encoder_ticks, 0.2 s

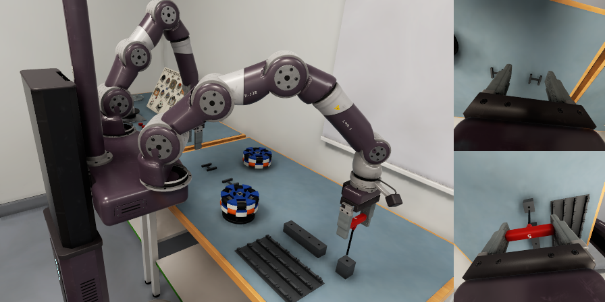R joints 39 47 8 77 0 47 -129, 443 -498 158, 0 -1 -100, -100 0 0, 83. L joints 0 29 0 134 0 17 0, 356 186 163, -1 0 -100, 1 100 0, 70. Torso joints 770. Base. Camera -246 -859 669, 54 73 -41, 81 -58 4
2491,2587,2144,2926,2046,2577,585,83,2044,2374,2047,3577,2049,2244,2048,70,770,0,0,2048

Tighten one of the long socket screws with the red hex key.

2452,2510,2171,3012,2047,2545,588,74,2045,2374,2047,3577,2050,2244,2046,70,771,0,0,2048
